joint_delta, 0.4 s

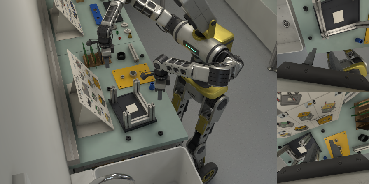R joints -44 129 41 101 -65 76 61, 440 -300 212, 1 0 -100, -44 -90 0, 44. L joints 124 25 -112 113 -64 73 36, 359 60 212, 0 0 -100, -67 -74 0, 44. Torso joints 475. Base. Camera 1173 971 1475, -42 -56 -72, -80 60 0

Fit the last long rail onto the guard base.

R513476491525487503475500
